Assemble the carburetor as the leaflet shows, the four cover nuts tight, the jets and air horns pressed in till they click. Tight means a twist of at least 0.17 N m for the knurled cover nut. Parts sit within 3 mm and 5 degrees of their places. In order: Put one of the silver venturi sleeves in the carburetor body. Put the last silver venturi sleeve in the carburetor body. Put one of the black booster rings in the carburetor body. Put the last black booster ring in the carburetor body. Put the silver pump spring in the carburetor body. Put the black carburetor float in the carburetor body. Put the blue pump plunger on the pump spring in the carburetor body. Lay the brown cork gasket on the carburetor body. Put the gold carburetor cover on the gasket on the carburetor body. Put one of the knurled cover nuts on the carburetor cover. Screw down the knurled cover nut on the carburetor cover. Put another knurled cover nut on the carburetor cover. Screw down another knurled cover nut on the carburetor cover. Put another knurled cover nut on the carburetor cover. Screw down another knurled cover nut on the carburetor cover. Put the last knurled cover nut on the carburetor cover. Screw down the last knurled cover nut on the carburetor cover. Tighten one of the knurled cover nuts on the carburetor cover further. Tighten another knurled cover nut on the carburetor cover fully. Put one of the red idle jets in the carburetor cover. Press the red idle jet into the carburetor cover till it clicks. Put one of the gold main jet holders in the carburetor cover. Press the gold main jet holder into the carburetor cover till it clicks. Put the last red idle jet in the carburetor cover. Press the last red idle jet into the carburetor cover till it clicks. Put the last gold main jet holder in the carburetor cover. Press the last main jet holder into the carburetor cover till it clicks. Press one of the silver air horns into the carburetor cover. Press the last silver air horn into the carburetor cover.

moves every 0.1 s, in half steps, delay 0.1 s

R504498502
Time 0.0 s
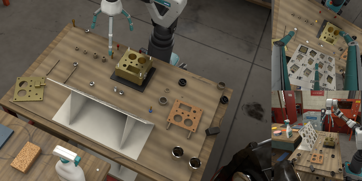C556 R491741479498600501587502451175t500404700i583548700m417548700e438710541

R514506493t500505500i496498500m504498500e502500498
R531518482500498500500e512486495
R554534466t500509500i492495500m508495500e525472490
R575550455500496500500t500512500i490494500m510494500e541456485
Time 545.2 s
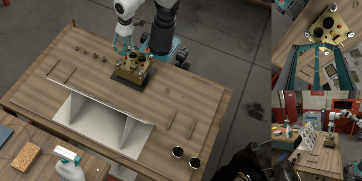C556 R502778490500600502484502401000t500495699i504502700m496503700e453709573

R407504602e419506604
R407506604
R407508606
R407512606
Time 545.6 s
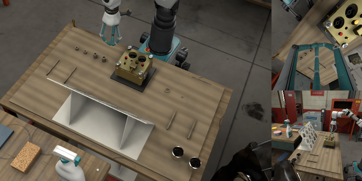C556 R486778506500600502484502401000t500495699i504502700m496502700e440710590

R405514605e435534613
R405514603e444532618
R405516603
R407518602
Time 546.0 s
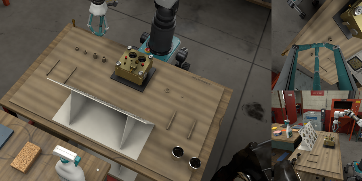C556 R471781522500600502484502401000t500495699i504502700m496502700e430715609

R406522600
R408520598t500509497i487493495m513492495
R408522598t500511496i484491493m516491493e476554616
R408524598e483554611
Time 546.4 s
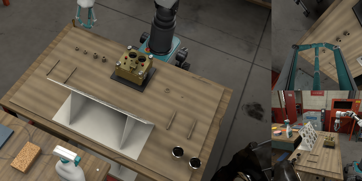C556 R455784538500600502484502401000t500495699i505502700m496503700e424724628

R416524592t500507497i489494495m510494495
R427526585t500502499i496498498m504498498
R441528570t500493500i506504499m493504499
R454528557502502502500t500498501i502501500m498501500
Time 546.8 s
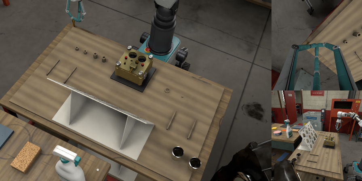C556 R442788552500600502484502401000t500494699i505503700m495503700e422732644

R470528538t500494500i506504500m494503500
R483526521t500490500i509505500m491505500
R495520510t500487500i511506500m489506500
hold
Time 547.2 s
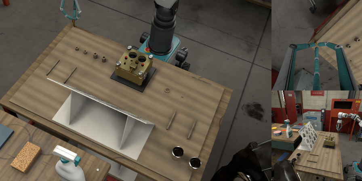C556 R436793558500600502483502401020t500483699i514508699m486508699e422736649

Rt500497500
Rm499501500
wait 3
R500502502
R498508504i499500500m501500500
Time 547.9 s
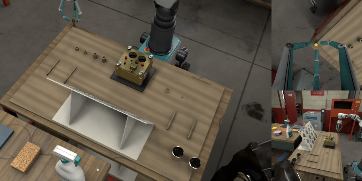C556 R436794559500600503483503401031t500478699i519511700m481511700e422736649

R498520504t500505499i494497498m506496498
R500526504t500502500i499499500m501499500
R500522502t500504499i495497499m504497499
Rt500498501i502501501m498501501
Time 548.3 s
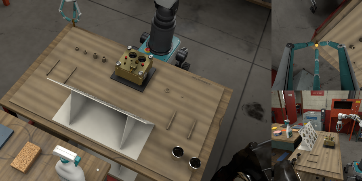C556 R436798559500600503483503401025t500481699i516509699m484509699e422738650

hold
Rt500501501i501501501m500500501
Rt500504499i494497499m505497499
Rt500503500i498499500m502499500
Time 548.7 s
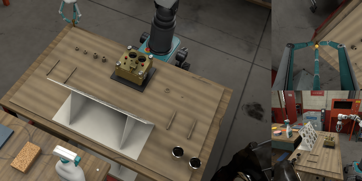C556 R435799559500600503483503401025t500481700i517510700m484509700e422738650

Rt500505500i496497500m504498500
Ri497498500m503498500
Rt500505500i496498500m504498500
Rt500505500i496498500m504498500
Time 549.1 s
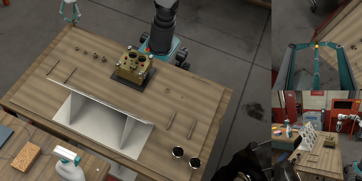C556 R435799559500600503483503401014t500486700i512507699m489506699e422738650

Rt500501500i501500500m504498500
Rt500504498i495497498m504497498
Rt500508497i490494496m509495496
Rt500507498i491495497m506496497
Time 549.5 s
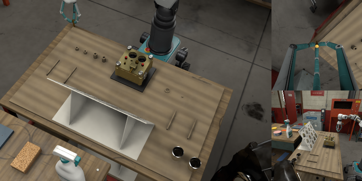C556 R435799559500600503483503401011t500488699i511507700m490506699e422738650

Rt500506498
Rt500505498
hold
hold
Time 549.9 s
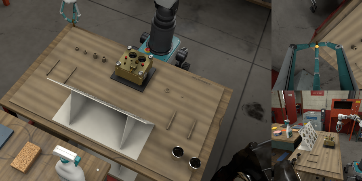C556 R435799559500600503483503401011t500489699i510507699m490506699e422738650

R510478493
R519460485e501478482
R540442465e502458464
R559436448500502500500
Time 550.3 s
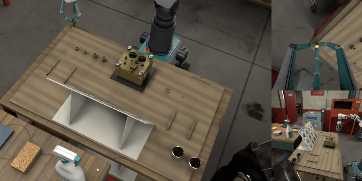C556 R437796558500600503483503401009t500489699i509506699m491505699e422735647

R574436431i494495498m506498498
R583436416500504500500
R590438410m507497498
R594440408i493494497e521436390
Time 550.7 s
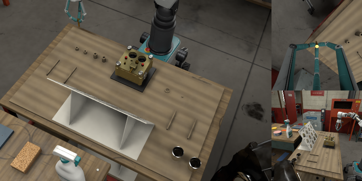C556 R447786547499600503482503402010t500488699i510507700m490506699e423725633

R596444407500502500500e527438392
R598446409e533442394
R600450407498504500500e541444391
R602454405e547448393
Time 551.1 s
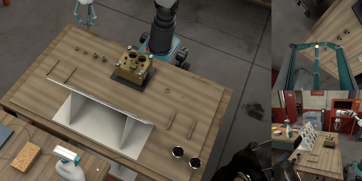C556 R462777532499600503481503402010t500488699i510506700m490506699e429715615

R602458403
R604460403498502498500
R604462403
R604464405500502498500e569470393
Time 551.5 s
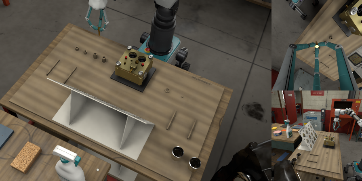C556 R478771517500600503479503402010t500488699i511506700m490506699e438707597

R604464405500502500500e577470397
R602466403498504500500e581476398
R600470401e586484400
R596476401e590492400
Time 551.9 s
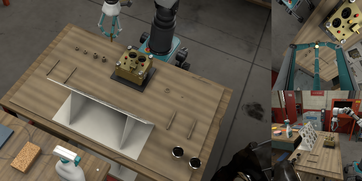C556 R494766501500600503477503403010t500488699i511506700m490506699e451702580

R592482408498502500500e590498406
R585490416e585502418
R572498431498504500500t500505499i492495496
R557508446
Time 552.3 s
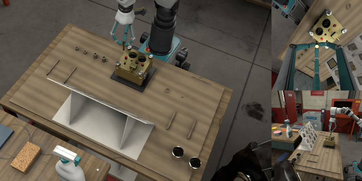C556 R508763487500600503476503403011t500488699i511506700m490506699e466702566

R538518463
R523522480
R511518491
hold
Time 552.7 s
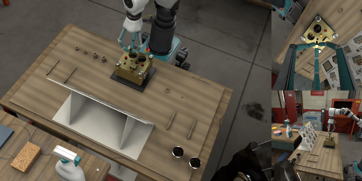C556 R514766481500600503475503403011t500488700i510506699m490506699e470704562

Rt500506498i491494497m508496497
Rm508495497
hold
Ri491494496
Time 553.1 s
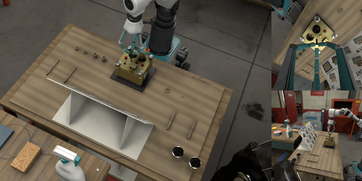C556 R514767480500600502475502403010t500488699i510506699m490506699e469704562

hold
hold
hold
R504500502
R506502504
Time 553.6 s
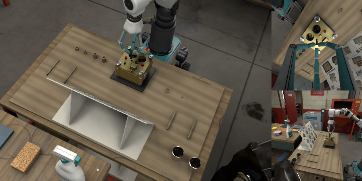C556 R514767480500600502475502403010t500488699i510506699m490505699e469704562

R508504503
R508504503
R508506503
R506510504
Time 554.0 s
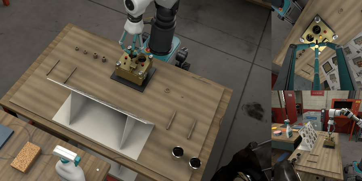C556 R515768481500600502475502403010t500488699i510506699m490505699e469704562

R504512502
R502512500
R502512500
R502512502
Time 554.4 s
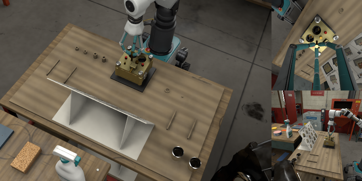C556 R515770481500600502475502403010t500488699i510506699m490505699e469705562

R502512502
R502512500
R502512500
R502512500
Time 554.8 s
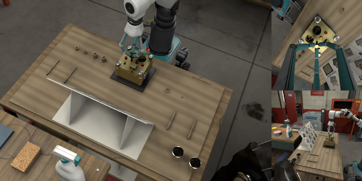C556 R515773481500600502475502403010t500488699i510506699m490505699e468706561

R502512500
R504512502
R504512502e502504494
R504512502
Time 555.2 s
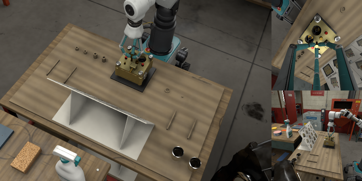C556 R515775481500600502475502403010t500488699i510506699m490505699e468707561

R504510502
hold
R502498500t500508498i490493496m511495496
hold
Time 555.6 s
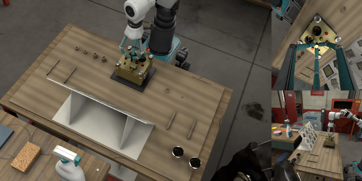C556 R515776481500600502475502403010t500488699i510506699m490505699e468707561

hold
hold
hold
hold
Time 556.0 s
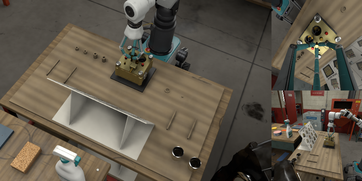C556 R515776481500600502475502403010t500488700i510506699m490506699e468707561

Rt500506498i492494497m508496497
R502494502t500502499i497498499m503498499
R502488502t500499500i500501500m499500500
R502482502t500499500i501501500m499501500
R504476502t500498500i501501500m499501500
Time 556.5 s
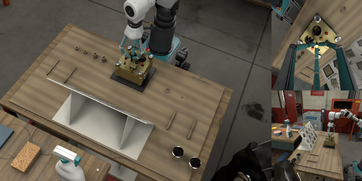C556 R515775481500600502475502403013t500487700i511507700m489506700e468706561

R504474502t500498500i502501500m498501500
Rt500494500i505502500m495503500
Rt500496500i504502500
hold
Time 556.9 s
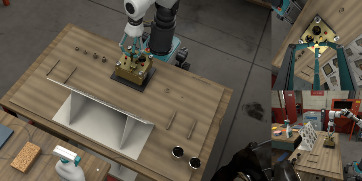C556 R515772481500600502475502403021t500482700i515509700m486508699e468705562

Rt500504500i497498500m503498500
Rt500506500i495497500
Rt500506500i495497500m504498500
Rt500506500i495497500m504498500
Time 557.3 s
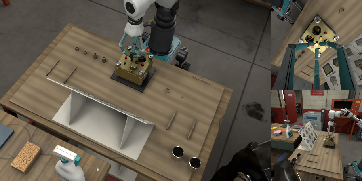C556 R515772481500600502475502403015t500486700i512507700m487507699e468705562

Rt500506500i495497500m504498500
Rt500506500i495497500m504498500
Rt500506500i495497500m504497500
Ri495497500m504497500
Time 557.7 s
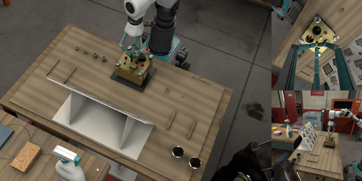C556 R515772481500600502475502403002t500494700i506504700m492505699e468705562

Rm504497500
Rt500504498i497498498m502499499
Rt500508497i491494496m508496497
R502506502t500512495i486491493m513493494
R502514502t500515494i482489491m516490492
R502522502
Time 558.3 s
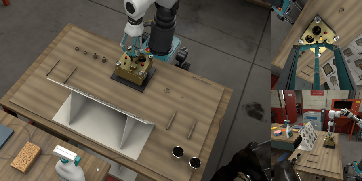C556 R515772481500600502475502403000t500496700i504503700m495503699e468706561

R502524502i483489492
R504526500
R504530500
R502530500
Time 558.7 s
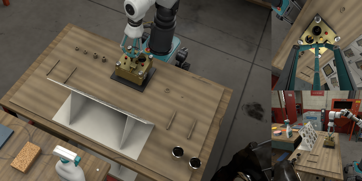C556 R515775481500600502475502403000t500497699i504503699m495503699e467707561

R502526500
R502520502
R502516502
R502514502
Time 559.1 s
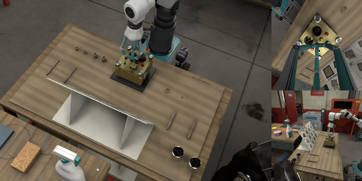C556 R515778481500600502475502403000t500497699i504503699m495503699e467708561

R502514502
hold
hold
R494494506502508500500e498496504
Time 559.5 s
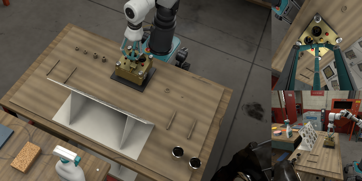C556 R515778481500600502475502403000t500497699i504504699m495503699e466709561

R483474511502518500500e497480516
R458452525502532502500e484472531
R437434540500540502500t500513495e469464550
R416428556500546502500t500509496i488492494m511493495e452466567
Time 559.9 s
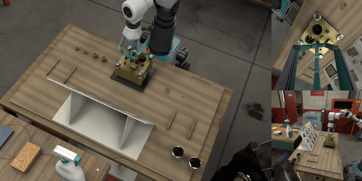C556 R511775483500600502465502406000t500497699i504504700m495503699e464705565

R400430565500550500500t500502499i496496498m504497499e443468580
R392434567500552500500t500491500i506502500m494503500e442472586
R390436571500552500500t500497500i502500500m498501500e446474586
R388440572500550500500t500493500i506503500m495503500e448480586
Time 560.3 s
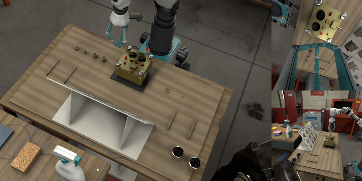C556 R495764492501600502441502419004t500491699i507504699m493504699e455699579

R388446572502550500500t500497500i503502500m498501500e451486583
R390454567502550500500t500492500i507504500m493504500e455492579
R398464563502550500500t500498500i502501500m498501500e461496573
R411476554502550502500t500494500i506503500m494503500
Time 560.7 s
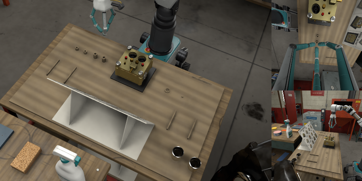C556 R476756503502600502421502438017t500485699i513507700m487507699e447697593

R429486545500550502500t500497500i503502500m497501500
R448498534500552502500t500492500i507504500m493504500
R465506522500548502500t500489500i510506500m490506500
R481506513500536500500t500485500i513508500m487508500
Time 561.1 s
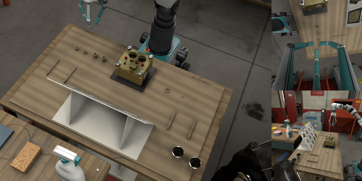C556 R464754510502600501407502463031t500477699i519511700m481511699e444696600

R494504506t500484500i514508500m486509500
Rt500488500i511507500m489507500
Ri507504500
hold
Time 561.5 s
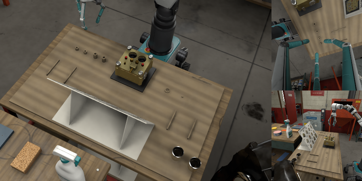C556 R462755511502600501403503474068t500459700i535520700m465521699e443697601

hold
hold
B501502502
B503508508
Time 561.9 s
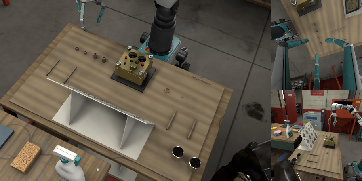C556 R463755511502600501404502474071t500458700i537521700m464521699e444697601

B507518516
R508498495502500502500 B511528525
B514537533
B516544540
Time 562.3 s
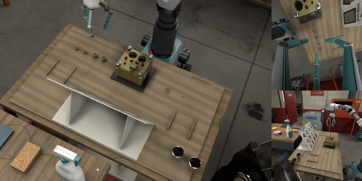C556 R477755495502600501406503467071t500458700i537521700m464521699e454696582

B518550546
B520555551
B522560556
R502498502 B523564559
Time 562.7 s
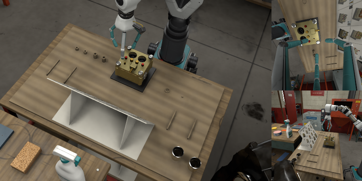C556 R515755463502600502411502454071t500458699i537521700m464521699e478696546

B523566560
B523566560
B522564560
B521562557
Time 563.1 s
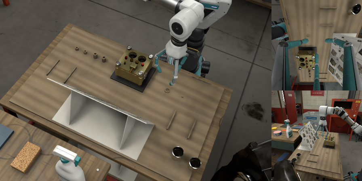C556 R566755434501600502421502438071t500458700i537521700m464521699e514696509

B520558553
B519552549
B517545543
B514538536
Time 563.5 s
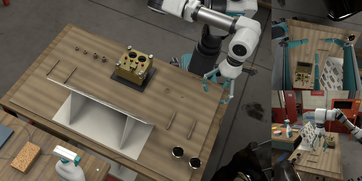C556 R610755416500600502431502428071t500458700i537521700m464521699e547696484

B511530528
B508521520
B505512511
hold
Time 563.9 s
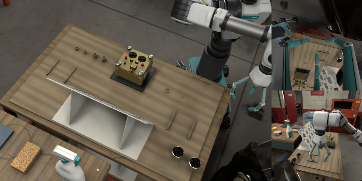C556 R630755411500600502436502423071t500458700i537521700m464521699e562697474

hold
hold
hold
hold
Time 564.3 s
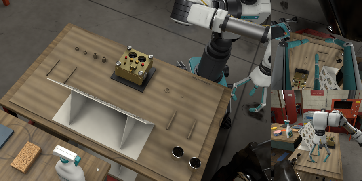C556 R628755411501600502436502423071t500458700i537521700m464521699e562697474

hold
hold
hold
hold
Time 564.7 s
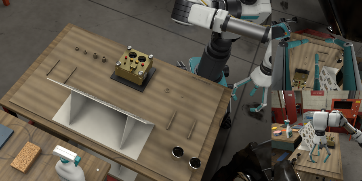C556 R629755411501600502436502423071t500458700i537521700m464521699e563696474

hold
R486504493
R465512482
R440522468
R421532457
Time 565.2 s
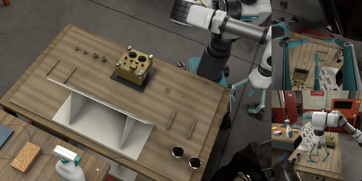C556 R625757409501600502436502423071t500458700i537521700m464521699e560699474

R404538446e462538497
R396544441
R389546435
R389548435
